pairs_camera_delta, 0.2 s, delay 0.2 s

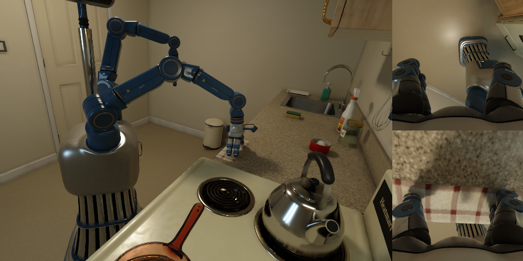R 193 74 1001, 7 95 31, -46 31 -83, 115, tips 0 -72 115, 15 70 117, -16 71 117. L -144 -307 1314, -8 91 40, 27 41 -87, 115, tips 0 72 116, 15 -71 117, -15 -71 117. Camera 471, 8 -91 -40

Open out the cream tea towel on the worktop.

R: position x=-5 y=+2 z=+3 rotation rx=+0.0 ry=-0.1 rz=+0.3 thumb thumb_x=+0 thumb_y=+1 thumb_z=+1 index index_x=+0 index_y=+0 index_z=+0 middle middle_x=-2 middle_y=-2 middle_z=+1 | L: position x=+1 y=+0 z=+0
